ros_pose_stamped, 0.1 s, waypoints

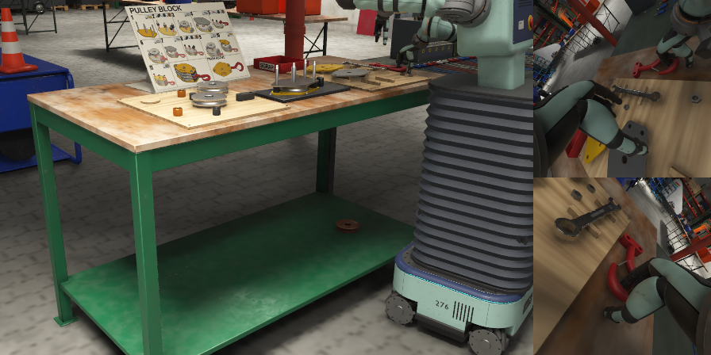R 417 -213 863, 1 0 -100, 96 -28 1, 22, tips 13 15 105, 13 63 106, 5 37 62. L 436 -29 990, 0 0 -100, -75 66 0, 48, tips 13 2 104, 13 -81 105, 5 -36 63. Base. Camera -564 1888 1248, 58 -73 -35, -78 -63 1
right_pose: {position: {x: 0.4174, y: -0.2128, z: 0.8628}, orientation: {x: 0.801, y: 0.599, z: 0.003, w: 0.003}}
right_gripper: {position: 0.0220}
right_thumb: {thumb_x: 0.0128, thumb_y: 0.0152, thumb_z: 0.1048}
right_index: {index_x: 0.0134, index_y: 0.0631, index_z: 0.1056}
right_middle: {middle_x: 0.0051, middle_y: 0.0366, middle_z: 0.0622}
left_pose: {position: {x: 0.4359, y: -0.0289, z: 0.9900}, orientation: {x: 0.413, y: -0.911, z: -0.001, w: 0.000}}
left_gripper: {position: 0.0481}
left_thumb: {thumb_x: 0.0128, thumb_y: 0.0021, thumb_z: 0.1044}
left_index: {index_x: 0.0127, index_y: -0.0810, index_z: 0.1051}
left_middle: {middle_x: 0.0051, middle_y: -0.0362, middle_z: 0.0629}
base: {forward: 0.0000, left: 0.0000, turn_left: 0.000}

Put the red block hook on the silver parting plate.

right_pose: {position: {x: 0.3809, y: -0.2193, z: 0.8634}, orientation: {x: 0.787, y: 0.617, z: -0.001, w: -0.001}}
right_gripper: {position: 0.0208}
right_thumb: {thumb_x: 0.0126, thumb_y: 0.0154, thumb_z: 0.1042}
right_index: {index_x: 0.0124, index_y: 0.0611, index_z: 0.1046}
right_middle: {middle_x: 0.0050, middle_y: 0.0371, middle_z: 0.0617}
left_pose: {position: {x: 0.4356, y: -0.0284, z: 0.9902}, orientation: {x: 0.412, y: -0.911, z: 0.003, w: 0.001}}
left_gripper: {position: 0.0480}
left_thumb: {thumb_x: 0.0126, thumb_y: 0.0029, thumb_z: 0.1043}
left_index: {index_x: 0.0125, index_y: -0.0817, index_z: 0.1052}
left_middle: {middle_x: 0.0052, middle_y: -0.0364, middle_z: 0.0627}
base: {forward: 0.0000, left: -0.0008, turn_left: 0.000}
